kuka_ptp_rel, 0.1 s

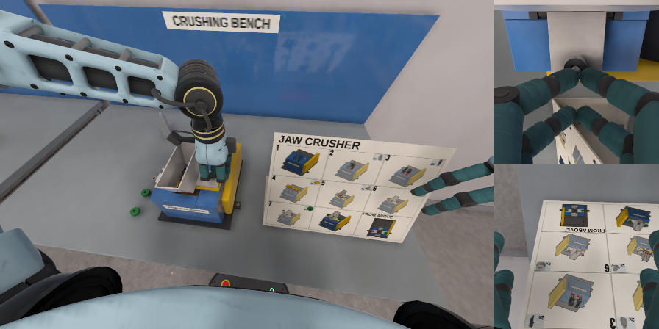R joints 90 99 -57 131 113 -114 -53, 284 -369 271, 0 0 -100, 0 100 0, 112, tips 19 -66 131, 19 66 131, -19 66 131, -19 -66 131. L joints -44 146 59 123 -58 70 70, 359 98 195, 0 0 -100, 100 -4 0, 0, tips 19 10 129, 19 -6 127, -19 -7 128, -19 7 128. Torso joints 633. Camera 126 5 545, 60 5 -79, 9 -100 0

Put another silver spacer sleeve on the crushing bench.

R: PTP_REL {A1 0.03, A2 -0.06, A3 0.06, A4 -0.06, A5 0.05, A6 -0.09, A7 0.03}
L: PTP_REL {A1 -0.73, A2 -0.29, A3 0.64, A4 0.05, A5 -0.56, A6 0.43, A7 0.39}
L: GRIP(24.3)
L: SET_thumb({thumb_x 0.0, thumb_y 1.4, thumb_z 0.2})
L: SET_index({index_x 0.0, index_y -2.1, index_z 0.2})
L: SET_middle({middle_x 0.0, middle_y -1.6, middle_z 0.2})
L: SET_ring({ring_x 0.0, ring_y 2.1, ring_z 0.1})
